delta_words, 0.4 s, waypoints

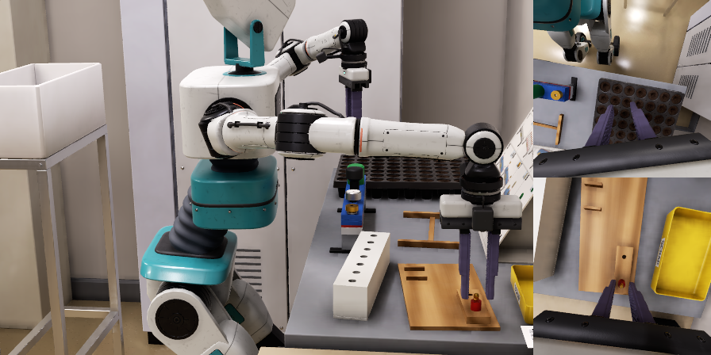R 346 558 1328, 0 100 1, 99 0 -13, 30. L 221 443 2181, 0 100 0, -17 0 98, 38. Base. Camera 615, -1 25 97, 100 3 0

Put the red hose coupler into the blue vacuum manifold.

R down 19 tipnear 1 L right 0 B500500500
